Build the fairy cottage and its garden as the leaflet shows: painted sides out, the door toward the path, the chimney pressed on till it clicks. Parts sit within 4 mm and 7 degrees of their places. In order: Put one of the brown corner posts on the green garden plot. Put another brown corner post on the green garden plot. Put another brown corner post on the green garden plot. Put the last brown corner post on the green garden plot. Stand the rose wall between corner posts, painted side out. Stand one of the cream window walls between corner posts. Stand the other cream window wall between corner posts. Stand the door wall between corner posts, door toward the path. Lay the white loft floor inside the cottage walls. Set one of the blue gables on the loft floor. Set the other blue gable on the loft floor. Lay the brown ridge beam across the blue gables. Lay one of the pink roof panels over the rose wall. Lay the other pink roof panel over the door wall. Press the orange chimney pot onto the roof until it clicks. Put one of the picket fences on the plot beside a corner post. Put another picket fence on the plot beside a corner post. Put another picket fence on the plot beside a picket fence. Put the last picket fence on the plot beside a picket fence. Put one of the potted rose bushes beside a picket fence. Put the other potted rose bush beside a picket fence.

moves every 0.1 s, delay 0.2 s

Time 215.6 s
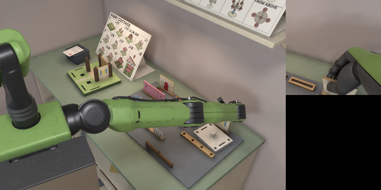C540 R597735496465586537574502567004t515534625i524553626m507553626r490540566e541665425

Rt502517494i498493497m499493496r500500497
Rt502517494i498492497m500492496r500500497
Ri498491497r500500497
Rr500500497
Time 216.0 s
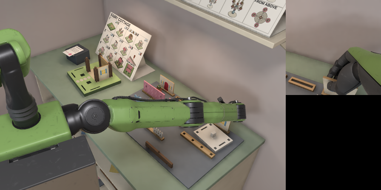C540 R597735496465586537574502567001t515537624i523553625m506553625r490540563e541665426

Rt502516494r500500497
hold
Rr500501497
R500498500
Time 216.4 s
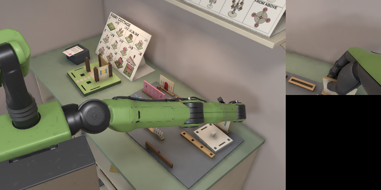C540 R597735496465586537574502567001t515537624i523553626m507553625r490541559e541665425

R501494500
R501491501499499501500r500501499
R501488501499499502500
R501485500499499502500
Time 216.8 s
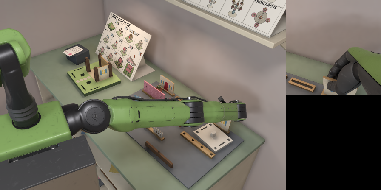C540 R597734497464586536574502568001t515537624i523553626m507553625r490542557e541665426

R502482500499499503500
R501481501499499503500
R501485501499499502500
R501490500
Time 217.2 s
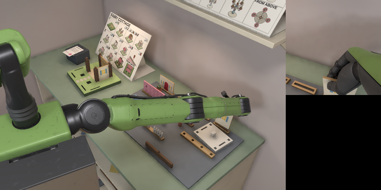C540 R598727497461585535573506569001t515537624i523553626m507553625r490542556e541662428

hold
hold
R499500500
hold
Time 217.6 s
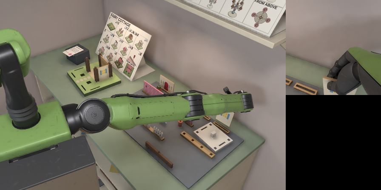C540 R598724497459585534572507569001t515537624i523553626m507553625r490542556e541661429

hold
R499493499499498501500
R498486499498497502500
R496477499497495502500
R493470500496493503500
R489466502495493504500
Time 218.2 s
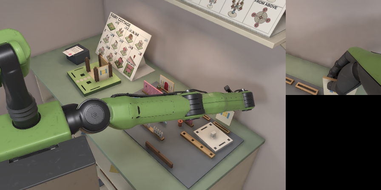C540 R597721497457585532570509571001t515537624i523553626m507553625r490542556e541660430

R486468506496494505500
R487483519503498504500
R490501531509503502500
R492513535512507501500
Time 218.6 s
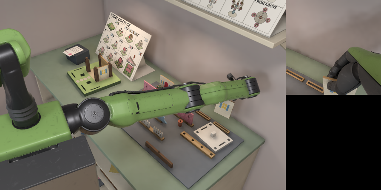C540 R593708497450584522563517576001t515537624i523553626m507553625r490542556e540655434

R493517533513508500500
R492517532512509500500
R490516531512510500500
R489514531511510500500
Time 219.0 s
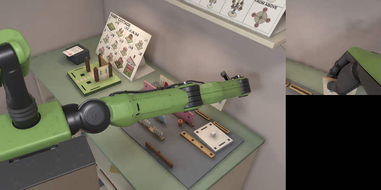C540 R589711511451578538568507573001t515537624i523553626m507553625r490542556e539656435

R487513531510510500500
R484510531510510500500
R481507530509510501500
R479504529509510502500
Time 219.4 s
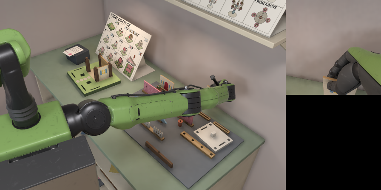C540 R585717525457571556577496563001t515537624i523553626m507553625r490542556e539660434

R478501528508510502500t502515495m498491496r500501500
R476499528508511502500
R474496527507511502500
R472493524506510503500
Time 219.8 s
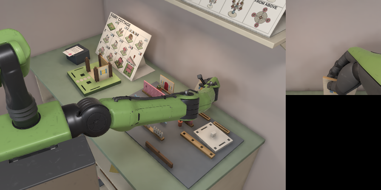C540 R577719538465562571586491550001t515537624i523553626m507553625r490543556e538665434

R471490523506509503500
R470487521506509503500
R469486520506510504500
R468482518505510504500
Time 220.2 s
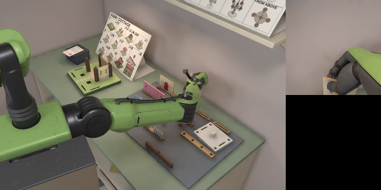C540 R566716549474553581593490536001t515536624i523552626m506552625r490543556e535669435

R467480516505509505500
R468477513505509505500
R468476511504509505500
R468475508503509506500
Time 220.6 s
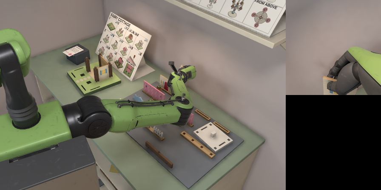C540 R552708557483546587597494522001t515536624i523552626m506552625r490543556e532674438

R469475506503509506500
R469473503502509507500t501516495m500493496
R470472501502508507500
R470470498501508507500
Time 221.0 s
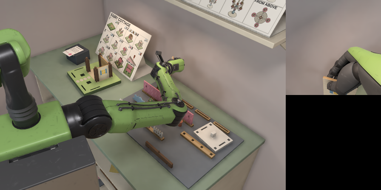C540 R539698561492540591600502508001t515536624i523552626m506552625r490543556e527679443

R470470495501508507500
R470471492500507508500
R472473490499507509500
R473474488499507510500
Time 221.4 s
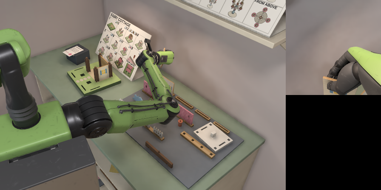C540 R527685560499538592599512496001t515537624i523553626m506553625r490543556e521682448

R474476486498507510500
R475480485496507510500
R477485485495507511500
R479496488492507512500
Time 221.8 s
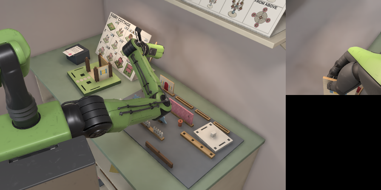C540 R515675555504540591596525485001t515537624i523553626m506553625r490543556e513683455

R483509492490507512500
R492527500488507510500
R501542506487506508500
R505550508487505507500
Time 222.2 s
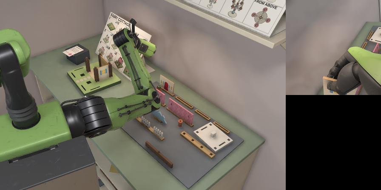C540 R506673550505551586588539472001t515537624i523552626m506553625r490543556e503684462

R505550506488505506500
R503544503490504504500
R502536500492503503500
R501527499494502503500
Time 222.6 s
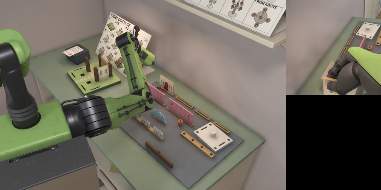C540 R507693552506566575581541457001t515537624i523552626m506553625r490543556e497687465

R500518499496502502500
R500509499498501501500
hold
hold
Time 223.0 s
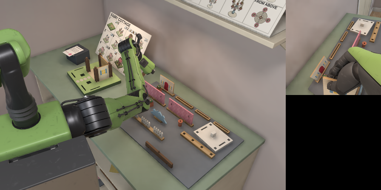C540 R508706552506573568577540450001t515537624i523552626m506553625r490543556e494688465

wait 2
R500499500
R500495500e500495501
R500489500e500488501
R500481500e500481501
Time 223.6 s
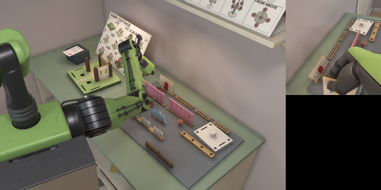C540 R508706552506574567577539450001t515537624i523552626m506553625r490543556e494688465

R499475500e500477501
R499471500e500475502
R500474500e500476501
R500477500e500478500
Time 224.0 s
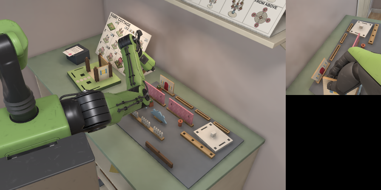C540 R508699552506574567577539450001t515537624i523552626m506553625r490543556e494681465

R500479500t500515494i499493496e500478500
R500479500e500478500
R500478499e500478500
R499479499e500479500
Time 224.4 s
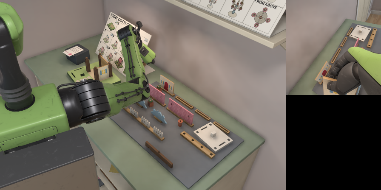C540 R508689552506574567577540450001t514537624i523552625m506553625r490543556e494672465

R500483500e499480499
R500490500e499486499
hold
hold
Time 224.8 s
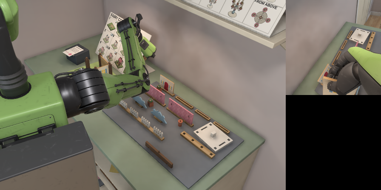C540 R508680552506574567577539450001t514537624i524552625m506553625r490543556e494663465

hold
Rt501515495i498494498m499491495
hold
B502500502
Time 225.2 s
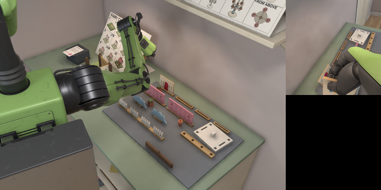C540 R508679552506574567577539450001t514537624i524552625m506553625r490543556e494661465

B509500507
B520500514
R497501503499500500500 B531500519
B540500523
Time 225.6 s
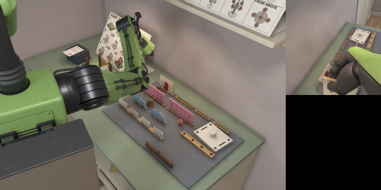C540 R505679554505574568578540451001t514537624i523553625m506552625r490543556e492661467

R497502503 B548501530
B555501537
B561501541
B565501546
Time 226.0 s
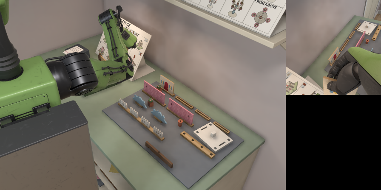C540 R480679574498574567582539458001t514537624i523553625m506552625r490543556e474661486

R497500501 B568502551
B569502553
B569502553
B566502551
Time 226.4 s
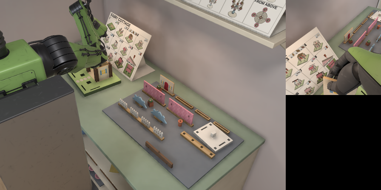C540 R436679603489574566587540470001t514537624i523553625m506552625r490543556e443661515

B562502550
B556502545
B549501539
B541501532
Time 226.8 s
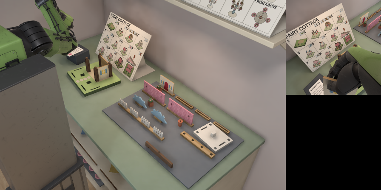C540 R386679625479574564590539483001t514537624i523553625m506552625r490543556e407661539

R502498498 B532501526
B522500519
R503498499 B511500508
hold
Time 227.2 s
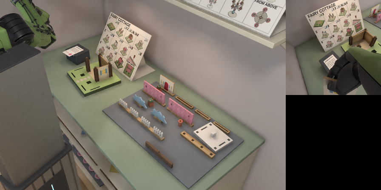C540 R352680636473574561592539492001t514537624i523553625m506552625r490543556e381661552

hold
hold
hold
hold
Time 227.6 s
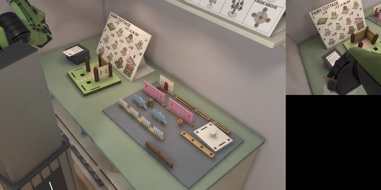C540 R348679637473574561592539493001t514537624i523553625m506552625r490543556e377661554

hold
hold
R502500499
R506502500499502499500
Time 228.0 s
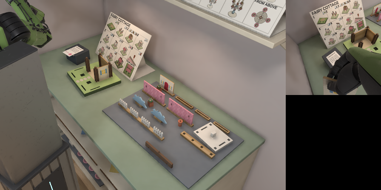C540 R347679637473574561592539494001t514537624i523553625m506552625r490543556e377661554

R512505502498504498500
R517508503497506498500
R521509502497506497500
R522508501497507497500
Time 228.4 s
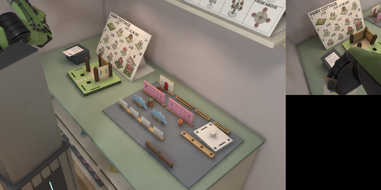C540 R350680637475575561592538491001t514537624i523553625m506552625r490543556e378661554

R522508500497507497500
R521507500497507497500
R522508500497507497500
R523507500497507497500
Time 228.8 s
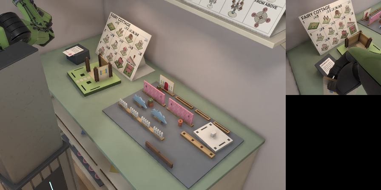C540 R359684638484579559592534480001t514537624i523553625m506552625r490543556e380660555

R523507499497507497500
R522506498497507497500
R522506498497507497500
R522506498497507497500
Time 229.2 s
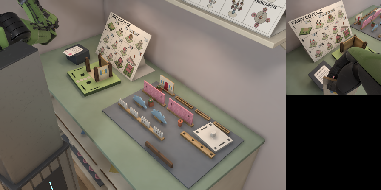C540 R369688638493582557591529469001t514537624i523553625m506552625r490543556e383658556

R522506497497507497500
R522505497497507497500
R523505496497507497500
R523505496497507497500
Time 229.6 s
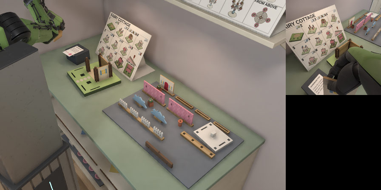C540 R379690637502585553588523459001t514537624i523553625m506552625r490543556e385657556

R522505495497507497500
R522504495497507497500
R523503495497507497500
R522503494497507497500
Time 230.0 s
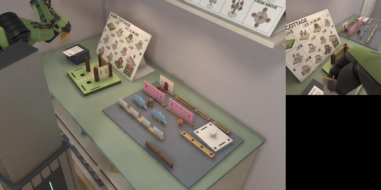C540 R389693635511587549584518449001t514537624i523553625m506552625r490543556e387655557

R522503493497507497500
R522502493497508497500
R522502493498508497500
R522502492498507497500
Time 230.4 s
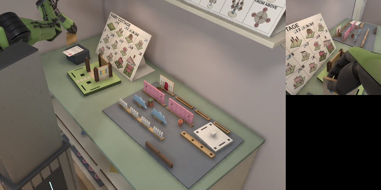C540 R399694633520588543579512440001t514537624i523553625m506552625r490543556e389654558

R522502492497507496500
R522501491497507497500
R521501491497508497500
R521500491498508497500
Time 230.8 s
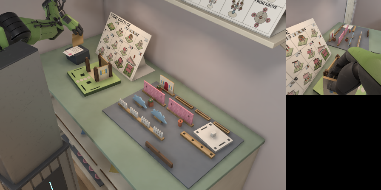C540 R409695630528588538572506431001t514537624i523553625m506552625r490543556e392652558

R521500490498507497500
R521500490497507497500
R521500489497507497500
R520499489498508497500
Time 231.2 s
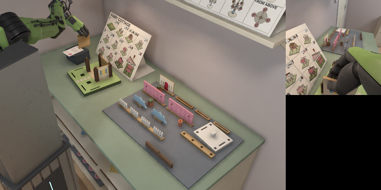C540 R418696626536588531565500424001t514537624i523553625m506552625r490543556e394651558

R519501489498507497500
R514507491499505497500
R508514494500503498500
R502516496
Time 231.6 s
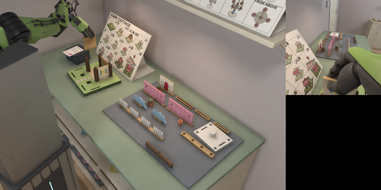C540 R427696621543587523556495417001t514537624i523553625m506552625r490543556e396649559

R500515498501500500500
R500509499
hold
hold
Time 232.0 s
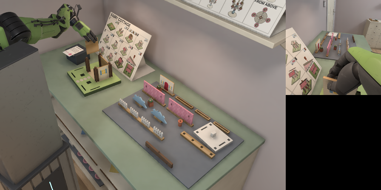C540 R429702619545587523554494416001t514537624i523553625m506552625r490543556e395651558

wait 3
R499500500500499500500
R499500500499499500500
R500501499499499500500
R500503500
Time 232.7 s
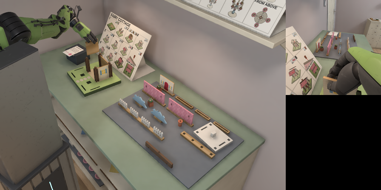C540 R429703619545587523554494416001t514537624i523553625m506552625r490543556e395651558

R500505500
R499505500500500500500
R499504500
R500504500501500500500e499501500
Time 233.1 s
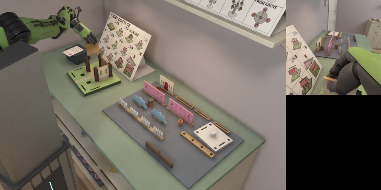C540 R429705619544587523555494417001t514537624i523553625m506552625r490543556e395651558

R501504500
R500503499
hold
R500500500
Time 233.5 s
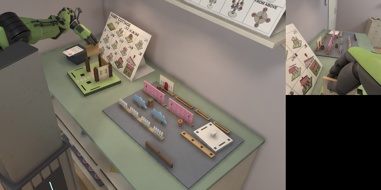C540 R429707619544587524555495417001t514537624i523553625m506552625r490543556e394652558

hold
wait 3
R500501500
R500503500500499500500
R500505499
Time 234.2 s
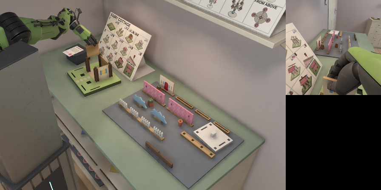C540 R429707619544587524555495417001t514537624i523553625m506552625r490543556e394652558

R500505499
R500505499
R500505499501500500500
hold
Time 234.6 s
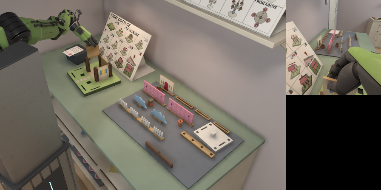C540 R429709619544587524556495417001t514537624i523553625m506552625r490543556e394653558

hold
hold
hold
R499500500
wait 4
